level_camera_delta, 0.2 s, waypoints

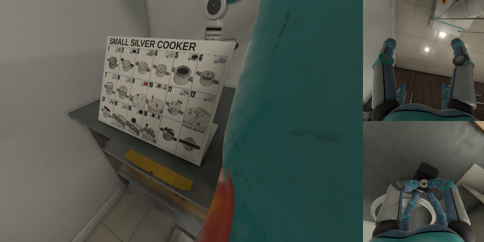R 111 165 526, 0 100 0, -71 0 -70, 26, tips 0 -20 123, 20 0 123, 0 20 123, -20 0 123. L -342 125 -232, 0 100 0, 87 0 50, 126, tips 0 73 123, 73 0 123, 0 -73 123, -73 0 123. Base. Head -60 38. Camera 291, 0 62 79, 100 0 0

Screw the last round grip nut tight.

R501497500500482500501t500500500i499500500m500499500r500500500 L500500500 B500500500 E501500
